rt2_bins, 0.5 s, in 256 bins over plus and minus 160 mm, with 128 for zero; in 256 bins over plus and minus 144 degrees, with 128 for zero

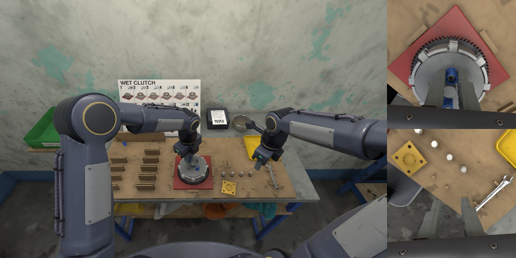R 407 -256 164, 0 0 -100, 70 -71 0, 25. L 486 12 97, 0 0 -100, 70 -71 0, 16. Base. Camera 54 -2 722, 70 -1 -72, -1 -100 0

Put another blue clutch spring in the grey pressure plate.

0 128 128 128 128 128 128 198 128 128 125 128 128 128 184 128 128 128
